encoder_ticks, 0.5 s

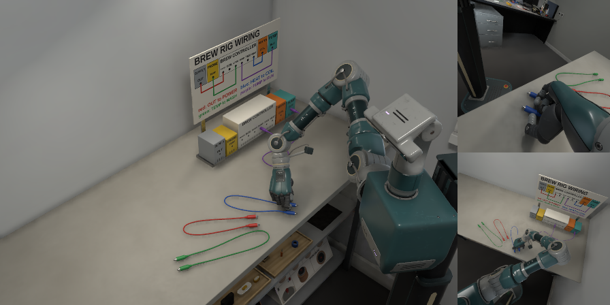R joints 22 113 -65 118 -34 51 88, 226 -350 7, -25 9 -96, 36 93 0, 10, tips 17 29 106, 17 65 108, 7 43 74, -10 40 66, -22 39 59. Torso joints 655. Base. Camera 571 789 1161, -9 -78 -62, -99 12 -1
2301,3339,1314,3393,1665,2625,3053,10,17,29,106,17,65,108,7,43,74,-10,40,66,-22,39,59,655,0,0,2048

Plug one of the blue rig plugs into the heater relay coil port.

2293,3322,1305,3388,1658,2608,3047,10,17,29,107,18,66,108,6,44,73,-10,40,66,-21,39,59,655,0,0,2048
